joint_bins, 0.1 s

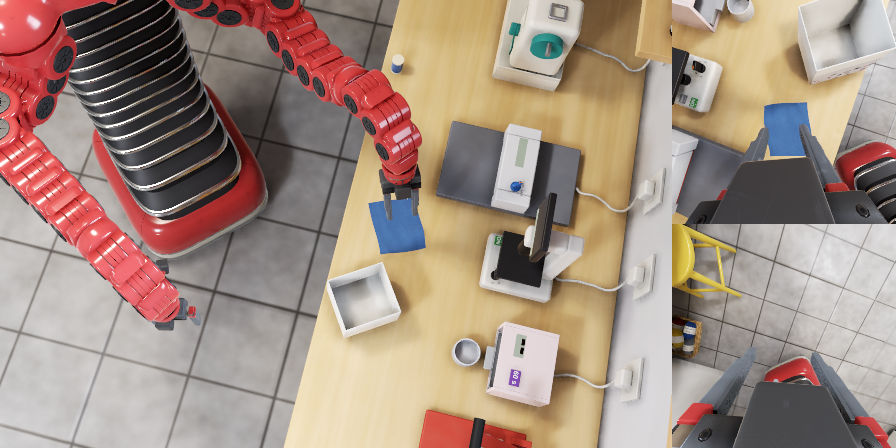R joints 59 32 -37 1 6 -32 47, 648 -203 42, 0 0 -100, -52 -85 0, 80. L joints 62 26 -31 11 -7 -36 -28, 709 336 125, 31 -4 -95, -36 -93 -8, 44. Torso joints 566. Camera 1081 -94 1657, -26 18 -95, 52 86 2

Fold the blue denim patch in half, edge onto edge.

128 128 128 128 128 128 128 255 132 129 126 127 130 129 130 141 128
